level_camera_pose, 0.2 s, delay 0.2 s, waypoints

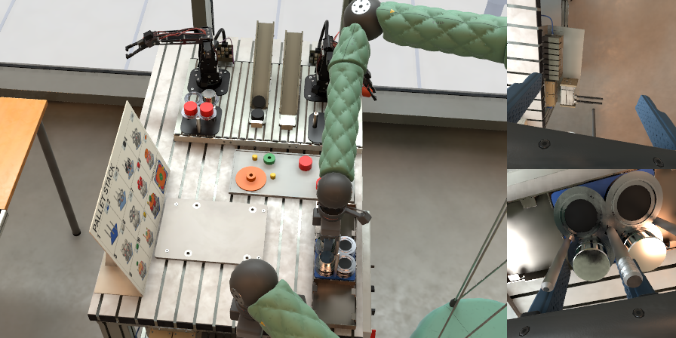R 191 1556 1020, 0 100 -1, -10 -1 -100, 53. L -2 1324 636, 0 100 0, -20 0 -98, 110. Base. Camera 1601, 0 78 63, 100 0 0
R548889505500600499490499400053 L500831409500600500480500402110 B500500500

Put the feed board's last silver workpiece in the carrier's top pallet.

R548887505500600500490500401046 L499831409500600500480500402110 B500501500
